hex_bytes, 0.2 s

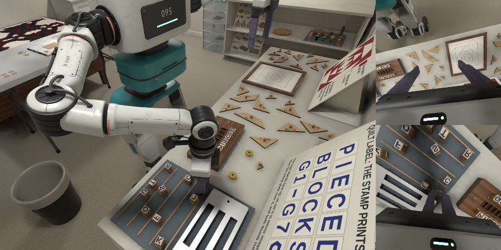R 20 577 356, 0 100 0, 14 0 99, 18. L 286 350 904, 0 100 0, 63 0 77, 128. Base. Camera 1387, -3 67 74, 100 4 0

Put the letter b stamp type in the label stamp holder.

8017FF79B800800800EBD800800800800800800000800800800
